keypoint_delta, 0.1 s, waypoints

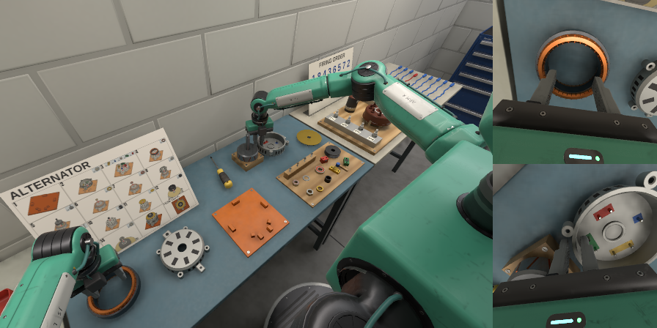R 60 672 797, 0 100 -1, 95 0 30, 18. L -349 639 195, 0 100 0, 77 0 64, 56. Base. Camera 700, 1 71 70, 100 -1 0

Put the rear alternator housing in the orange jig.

R501503499500500500500500500 L500499499 B500500500
